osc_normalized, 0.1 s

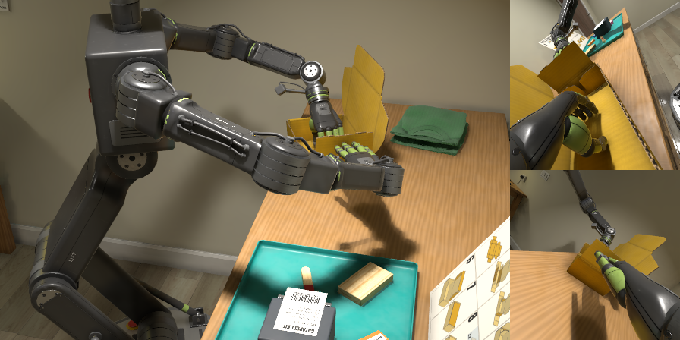R 507 -139 905, 0 47 -88, -1 88 47, 27, tips 55 104 74, 26 141 100, 5 151 106, -18 145 97, -40 122 86. L 502 102 862, 1 -15 -99, -6 99 -15, 47, tips 15 -18 124, 21 -79 126, 4 -80 125, -13 -81 121, -28 -84 109. Base. Camera 67 -1422 1732, 14 85 -50, 98 -17 -2

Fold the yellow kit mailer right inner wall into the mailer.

[0.000, 0.000, 0.000, 0.000, 0.000, 0.000, 0.40, 0.000, 0.000, 0.000, 0.000, 0.000, 0.000, -0.006, 0.003, -0.008, 0.000, 0.000, 0.000, 0.000, 0.000, 0.000, -0.002, 0.007, 0.002, 0.000, 0.000, 0.000, 0.15, 0.001, -0.045, -0.012, 0.000, 0.026, -0.006, 0.000, 0.013, -0.002, 0.000, 0.000, 0.000, 0.000, 0.000, 0.000, 0.000, 0.000, 0.000]
